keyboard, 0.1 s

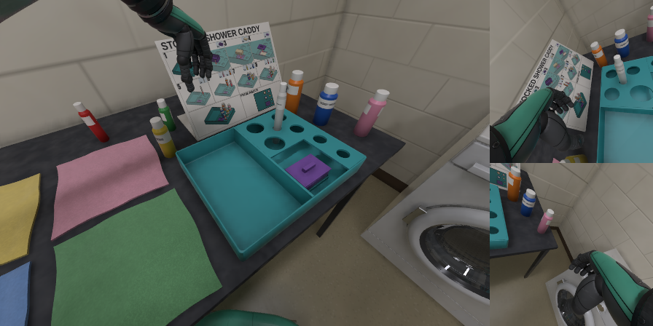R 492 177 191, 0 100 0, 26 0 97, 62, tips 15 8 124, 21 85 125, 4 85 125, -13 86 121, -27 88 109. L -108 161 414, 0 100 0, -31 0 -95, 58, tips 15 -10 125, 21 -83 125, 3 -83 125, -12 -84 122, -27 -86 109. Base. Head 6 34. Camera 391, -2 73 68, 100 2 0

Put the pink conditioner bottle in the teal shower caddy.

B 9 -19 3.2
